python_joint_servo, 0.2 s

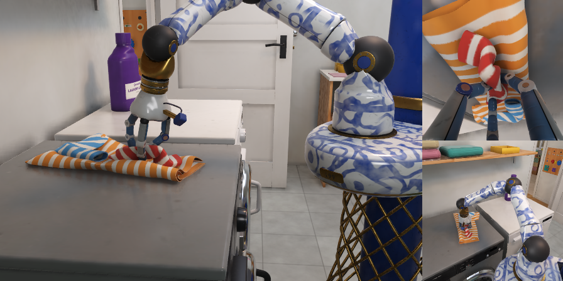R joints -111 -55 -118 99 -70 62 38, 507 -275 890, 7 -23 -97, 94 -30 14, 29, tips 0 -4 144, 18 8 149, -39 22 147. Torso joints 526. Camera 962 535 1181, -60 -75 -28, -78 63 -1
arm.servo_j([-1.946, -0.958, -2.053, 1.726, -1.227, 1.086, 0.671])
arm.gripper.move(0.029)
arm.move_thumb(0.000, -0.004, 0.144)
arm.move_index(0.018, 0.008, 0.149)
arm.move_middle(-0.039, 0.022, 0.147)
torso.move(0.526)

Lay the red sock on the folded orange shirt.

arm.servo_j([-1.951, -0.970, -2.065, 1.727, -1.241, 1.074, 0.677])
arm.gripper.move(0.014)
arm.move_thumb(0.000, -0.001, 0.143)
arm.move_index(0.003, 0.002, 0.143)
arm.move_middle(-0.038, 0.023, 0.147)
